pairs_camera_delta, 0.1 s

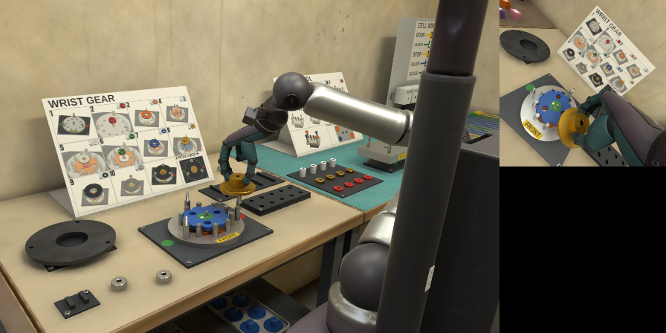R -26 24 967, -4 94 34, -81 -23 54, 32, tips 15 24 124, 24 71 125, 6 70 125, -10 43 56, -22 42 51. Base. Camera 1338, 5 -94 -34

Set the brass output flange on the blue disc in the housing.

position x=-57 y=+11 z=-9 rotation rx=+0.4 ry=-2.5 rz=-0.5 grip=-15 thumb thumb_x=+2 thumb_y=+24 thumb_z=-7 index index_x=-2 index_y=-13 index_z=-3 middle middle_x=+0 middle_y=-12 middle_z=-4 ring ring_x=+0 ring_y=+0 ring_z=+0 little little_x=+0 little_y=+0 little_z=+0 | base forward=+0 left=+0 turn_left=+0.0
